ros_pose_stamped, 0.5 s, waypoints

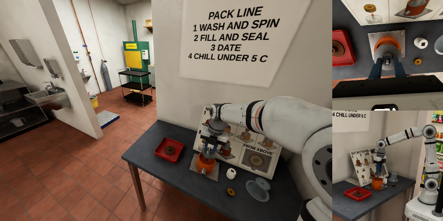R 452 175 149, 0 0 -100, 0 -100 0, 27. Base. Camera 4 192 609, 76 40 -51, 47 -89 0
pose: {position: {x: 0.4518, y: 0.1753, z: 0.1486}, orientation: {x: -1.000, y: -0.002, z: 0.000, w: 0.001}}
gripper: {position: 0.0273}
base: {forward: 0.0000, left: 0.0000, turn_left: 0.000}

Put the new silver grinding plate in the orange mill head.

pose: {position: {x: 0.4506, y: 0.1748, z: 0.1383}, orientation: {x: -1.000, y: -0.002, z: 0.000, w: 0.001}}
gripper: {position: 0.0003}
